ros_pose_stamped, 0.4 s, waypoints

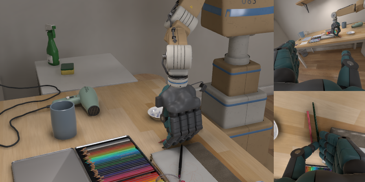R 563 -621 27, 0 0 -100, 98 20 0, 0, tips 0 -14 180, 43 10 183, 14 10 183, -14 10 183, -43 10 183. L 662 25 206, 25 -96 -15, -94 -20 -27, 156, tips 0 97 180, 43 -93 183, 14 -93 183, -14 -93 183, -43 -93 183. Camera 1415 -1050 588, -87 30 -39, 34 94 -1
right_pose: {position: {x: 0.5633, y: -0.6206, z: 0.0273}, orientation: {x: 0.632, y: 0.775, z: -0.001, w: 0.001}}
right_gripper: {position: 0.0000}
right_thumb: {thumb_x: 0.0000, thumb_y: -0.0137, thumb_z: 0.1804}
right_index: {index_x: 0.0427, index_y: 0.0104, index_z: 0.1831}
right_middle: {middle_x: 0.0142, middle_y: 0.0104, middle_z: 0.1831}
right_ring: {ring_x: -0.0142, ring_y: 0.0104, ring_z: 0.1831}
right_little: {little_x: -0.0427, little_y: 0.0104, little_z: 0.1831}
left_pose: {position: {x: 0.6617, y: 0.0250, z: 0.2064}, orientation: {x: 0.532, y: -0.541, z: 0.565, w: 0.324}}
left_gripper: {position: 0.1564}
left_thumb: {thumb_x: 0.0000, thumb_y: 0.0966, thumb_z: 0.1802}
left_index: {index_x: 0.0427, index_y: -0.0934, index_z: 0.1834}
left_middle: {middle_x: 0.0142, middle_y: -0.0934, middle_z: 0.1834}
left_ring: {ring_x: -0.0142, ring_y: -0.0934, ring_z: 0.1834}
left_little: {little_x: -0.0427, little_y: -0.0934, little_z: 0.1834}

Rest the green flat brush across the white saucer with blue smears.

right_pose: {position: {x: 0.5634, y: -0.6137, z: 0.0228}, orientation: {x: 0.635, y: 0.773, z: 0.003, w: 0.002}}
right_thumb: {thumb_x: 0.0000, thumb_y: -0.0101, thumb_z: 0.1794}
right_index: {index_x: 0.0427, index_y: 0.0087, index_z: 0.1831}
right_middle: {middle_x: 0.0142, middle_y: 0.0087, middle_z: 0.1831}
right_ring: {ring_x: -0.0142, ring_y: 0.0087, ring_z: 0.1831}
right_little: {little_x: -0.0427, little_y: 0.0087, little_z: 0.1831}
left_pose: {position: {x: 0.6617, y: 0.0251, z: 0.2066}, orientation: {x: 0.532, y: -0.541, z: 0.565, w: 0.324}}
